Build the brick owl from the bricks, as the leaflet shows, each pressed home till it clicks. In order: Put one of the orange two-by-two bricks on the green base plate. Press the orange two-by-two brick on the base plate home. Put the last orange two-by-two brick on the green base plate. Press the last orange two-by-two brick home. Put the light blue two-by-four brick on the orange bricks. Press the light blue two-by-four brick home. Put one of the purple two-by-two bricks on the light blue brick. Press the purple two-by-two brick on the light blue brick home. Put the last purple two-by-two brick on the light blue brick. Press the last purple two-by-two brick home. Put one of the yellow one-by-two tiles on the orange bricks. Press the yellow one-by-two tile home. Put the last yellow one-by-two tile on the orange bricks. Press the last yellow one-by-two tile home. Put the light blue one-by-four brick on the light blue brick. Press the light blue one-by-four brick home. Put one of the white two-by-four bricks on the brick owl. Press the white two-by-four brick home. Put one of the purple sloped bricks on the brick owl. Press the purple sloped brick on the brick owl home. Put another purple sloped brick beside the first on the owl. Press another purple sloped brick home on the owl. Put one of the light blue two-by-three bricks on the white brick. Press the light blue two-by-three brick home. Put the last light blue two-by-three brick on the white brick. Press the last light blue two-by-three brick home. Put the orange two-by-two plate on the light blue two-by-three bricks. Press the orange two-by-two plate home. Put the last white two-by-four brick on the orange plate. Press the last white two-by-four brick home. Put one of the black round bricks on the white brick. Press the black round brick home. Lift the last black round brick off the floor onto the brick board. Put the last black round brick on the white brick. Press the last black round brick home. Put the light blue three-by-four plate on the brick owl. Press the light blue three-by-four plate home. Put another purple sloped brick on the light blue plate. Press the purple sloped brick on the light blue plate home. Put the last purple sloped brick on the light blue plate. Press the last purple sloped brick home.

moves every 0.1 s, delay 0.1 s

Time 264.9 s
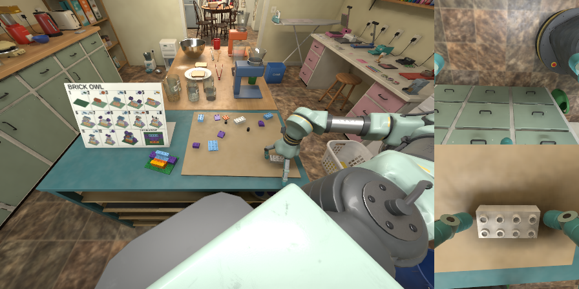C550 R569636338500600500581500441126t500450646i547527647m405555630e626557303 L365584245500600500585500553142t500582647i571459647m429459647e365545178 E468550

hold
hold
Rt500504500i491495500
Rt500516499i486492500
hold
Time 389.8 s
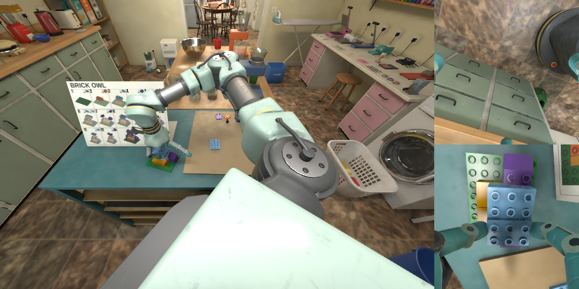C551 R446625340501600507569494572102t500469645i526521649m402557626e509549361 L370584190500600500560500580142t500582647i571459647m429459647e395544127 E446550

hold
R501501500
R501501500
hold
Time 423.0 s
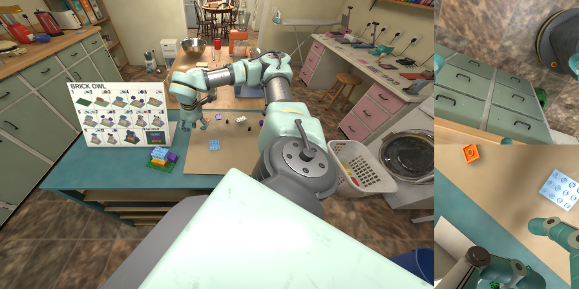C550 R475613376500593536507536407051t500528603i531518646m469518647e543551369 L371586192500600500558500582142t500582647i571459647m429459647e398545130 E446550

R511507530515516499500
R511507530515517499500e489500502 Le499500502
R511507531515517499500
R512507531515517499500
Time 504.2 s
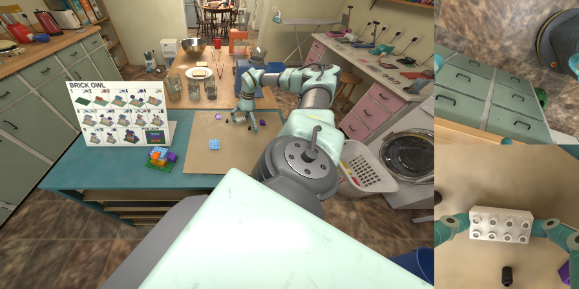C551 R540635403500600500600500495115t500450644i529519647m404556628e579553349 L369583191500600500560500580142t500582647i571459647m429459647e394544128 E446550

hold
hold
R501497499
R500494499
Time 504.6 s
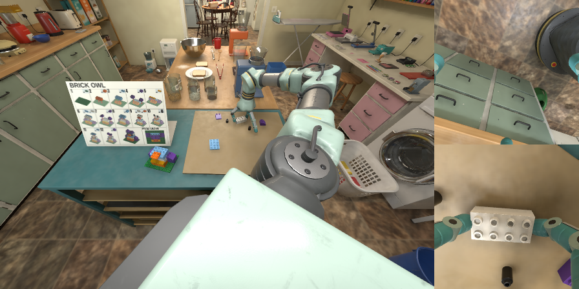C551 R540635403500600500600500495115t500452645i531519646m404556628e579553349 L369583191500600500560500580142t500582647i571459647m429459647e394544128 E446550

R500491499
R500488499
R500484499
R500481499
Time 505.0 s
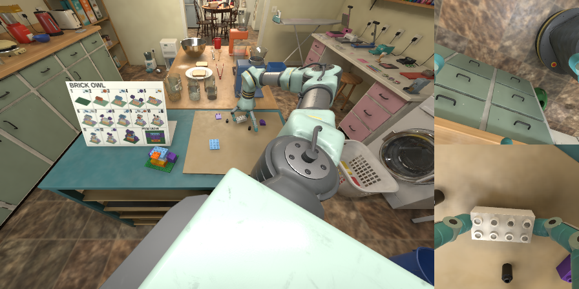C551 R540633403500600500600500495115t500452645i532519646m404556628e580553348 L369583191500600500560500580142t500582647i571459647m429459647e394544128 E446550

R500478499
R500478498
R500483498
hold
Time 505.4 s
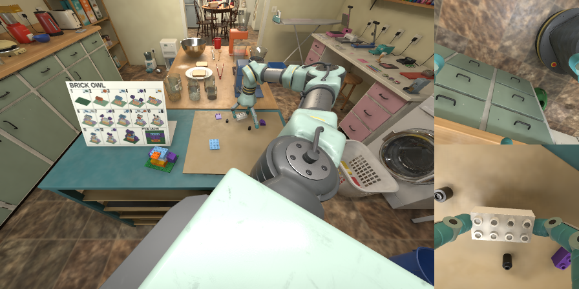C551 R540626403500600500600500495115t500452645i532519646m404556628e581552348 L369583191500600500560500580142t500582647i571459647m429459647e394544128 E446550

hold
hold
hold
R496494496500501500500
R491489491500502500500
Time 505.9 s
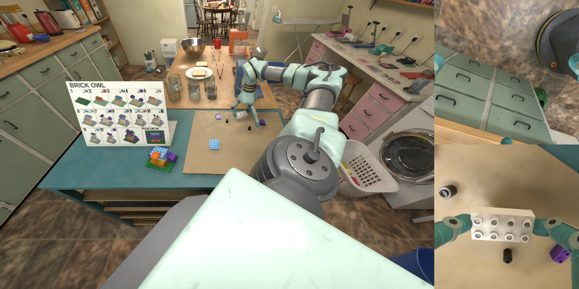C551 R539625403500600500600500494115t500452645i532519646m404556628e581552348 L369583191500600500560500580142t500582647i571459647m429459647e394544128 E446550

R484483486500504500500
R480479482500505500500
R474474477500507500500
R469472473500508500500
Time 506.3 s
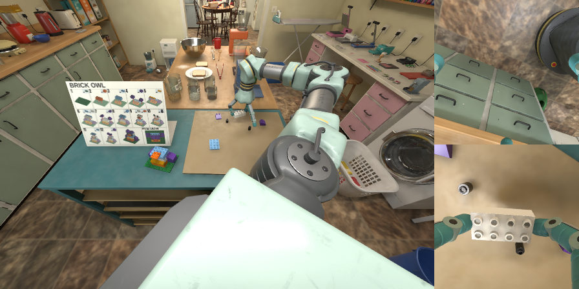C551 R533619398500600500599500490115t500452645i532519646m404556628e582552347 L369583191500600500560500580142t500582647i571459647m429459647e394544128 E446550

R464475469500508500500
R460481467500509500500
R458489465500509500500
R457494464500509500500
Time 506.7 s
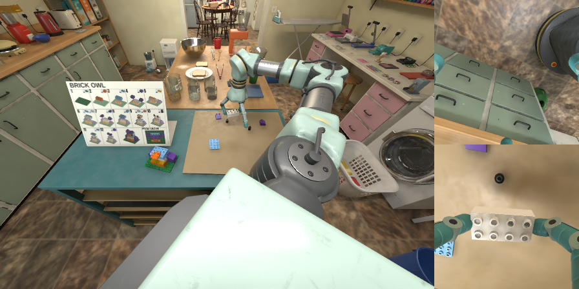C551 R521613389500600500598500480115t500452645i532519646m404556628e580551349 L369583191500600500560500580142t500582647i571459647m429459647e394544128 E446550

R456497463500509500500
R456498463500509500500
R456499463500509500500
R456499462500509501500e470492515 Le500500501
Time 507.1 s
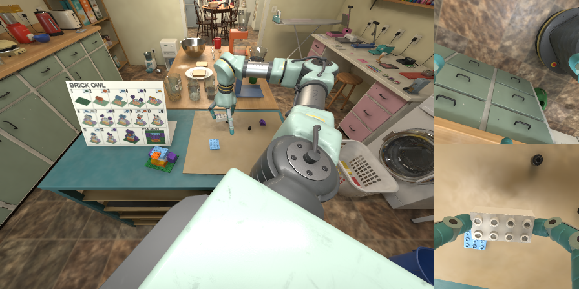C551 R507613378500600501596500471115t500452645i532519646m404556628e573550353 L369583191500600500560500580142t500582647i571459647m429459647e394544128 E446550

R456499462500509501500
R456498462500509501500
R456499463499509500500
R456499463499509500500
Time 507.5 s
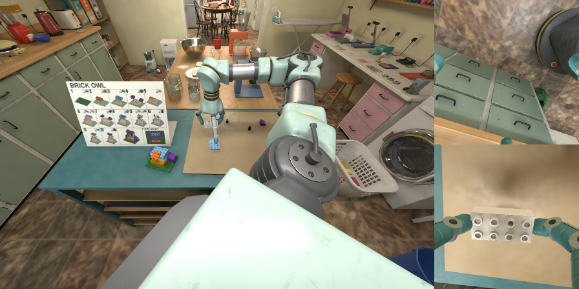C551 R493613367500600501592500461115t500452645i532519646m404556628e563548357 L370583191500600500560500580142t500582647i571459647m429459647e394544128 E446550

R454500466499509500500
R452499469500509501500
R450499472500509501500
R449499474500509501500e444496509
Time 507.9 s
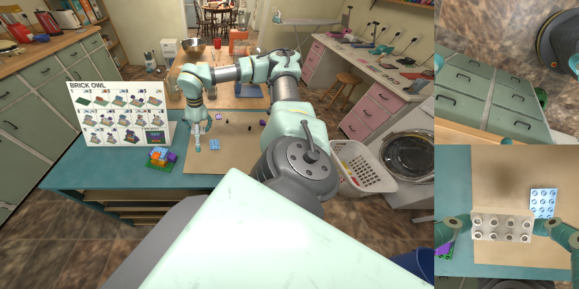C551 R478613357500600501588500453115t500452645i532519646m404556628e548547362 L370584191500600500560500580142t500582647i571459647m429459647e394544128 E446550

R448499475500509501500
R448499476500509500500
R448498476500509500500
R448498475500509500500
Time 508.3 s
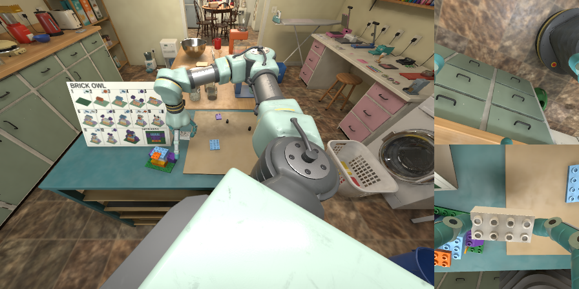C551 R462613350500600501583500444115t500452645i532519646m404556628e530546364 L370584190500600500560500580142t500582647i571459647m429459647e394544127 E446550

R449498475500509501500
R452499476500508501500
R458502479500508501500
R466506483500506501500
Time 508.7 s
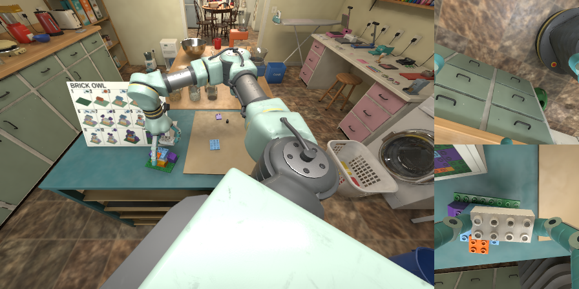C551 R446613342500600501577500437115t500452645i532519646m404556628e513547362 L370584190500600500560500580142t500582647i571459647m429459647e395544127 E446550

R477512488
R487515494500502501500
R495512497
hold
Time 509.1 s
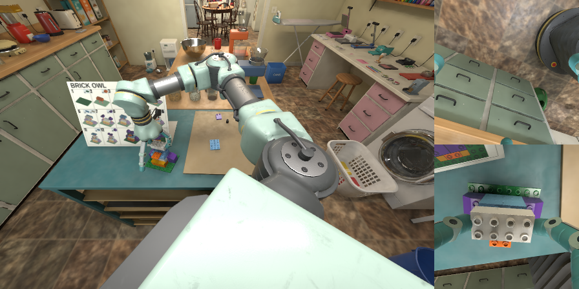C551 R440618340500600501575501434115t500452645i532519646m404556628e507550361 L370584190500600500560500580142t500582647i571459647m429459647e395544127 E446550

hold
hold
R501499500
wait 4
R502499501
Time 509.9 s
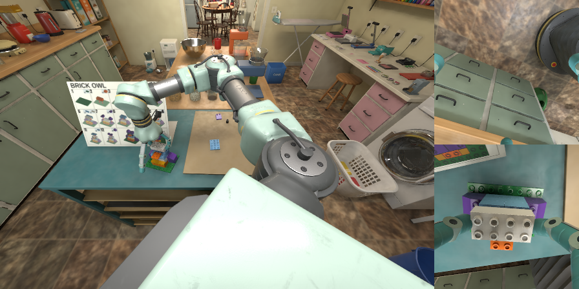C551 R440618340499600501575501434115t500452645i532519646m404556628e507551361 L370584190500600500560500580142t500582647i571459647m429459647e395544127 E446550

hold
hold
R502499500
R502499500
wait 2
R502501500
R502502500
R501503499
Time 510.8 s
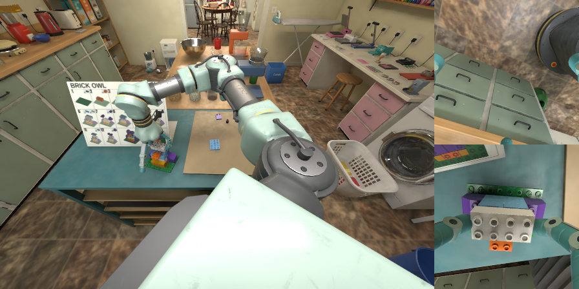C551 R440619340499600501575501434115t500452645i532519646m404556628e507551361 L370584190500600500560500580142t500582647i571459647m429459647e395544127 E446550

R501503499500501500500
R501503499
R501503499
hold
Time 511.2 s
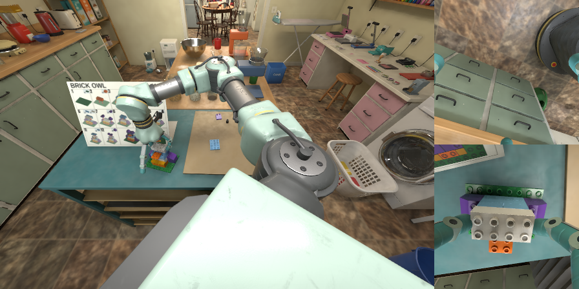C551 R440620340500600501574501433115t500452645i532519646m404556628e507552361 L370584190500600500560500580142t500582647i571459647m429459647e395544127 E446550

hold
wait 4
R501499499501500500500
hold
R501499498
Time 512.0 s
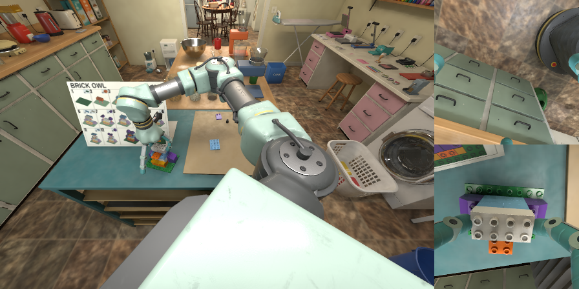C551 R440621339500600501574501433115t500452645i532519646m404556628e506552361 L370584190500600500560500580142t500582647i571459647m429459647e395544127 E446550

hold
hold
hold
hold
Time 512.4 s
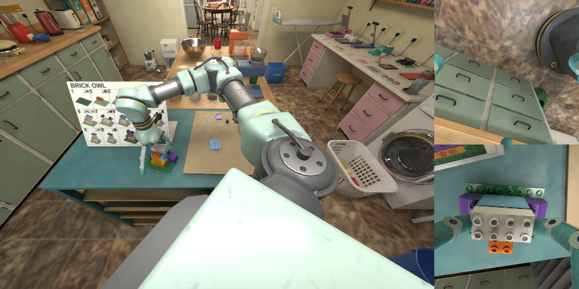C551 R440621339500600501574501433115t500452645i532519646m404556628e506552361 L370584190500600500560500580142t500582647i571459647m429459647e395544127 E446550

R501499500
R500499500
hold
R501500500
hold
R502501499
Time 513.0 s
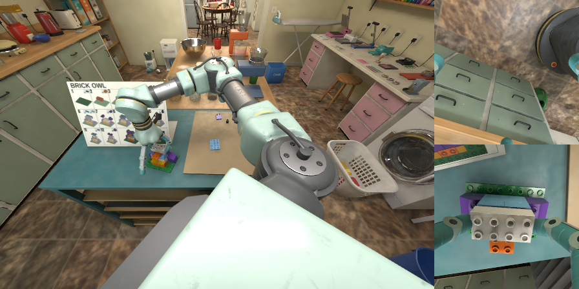C551 R439621339500600501574501433115t500452645i532519646m404556628e506552361 L370584190500600500560500580142t500582647i571459647m429459647e395544127 E446550

hold
R501501499
hold
hold
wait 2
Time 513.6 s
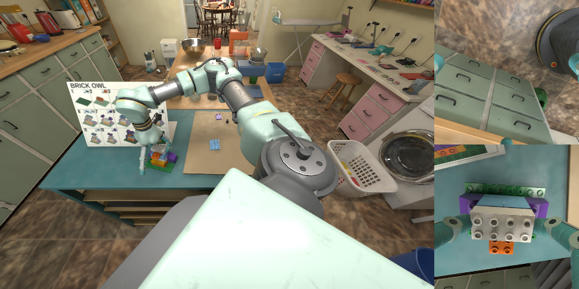C551 R439621339500600502574501433115t500452645i532519646m404556628e505552360 L370584190500600500560500580142t500582647i571459647m429459647e394544127 E446550

hold
R502500500499500500500
hold
R501500500498500501500
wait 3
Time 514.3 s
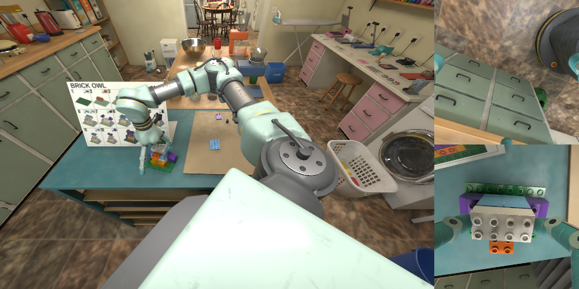C551 R439621339499600500574501433115t500452645i532519646m404556628e506552361 L370584190500600500560500580142t500582647i571459647m429459647e395544127 E446550

hold
hold
hold
R502499500
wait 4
Rt500508500i501500501m500500501
Rt500497503i510505503m506496506
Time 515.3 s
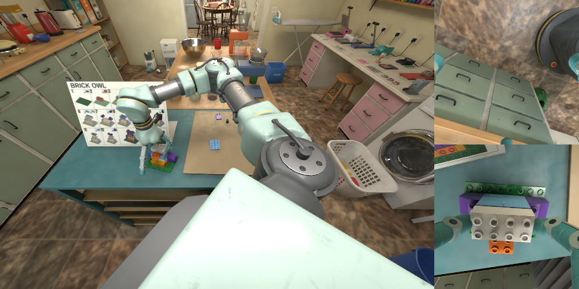C551 R439621339499600500574501433116t500452645i533520647m403556627e506552361 L370584190500600500560500580142t500582647i571459647m429459647e395544127 E446550

Rt500482505i524513504m516490514
Rt500472503i533518500m523487517
Rt500475499i528516497m519489513
Ri516509496
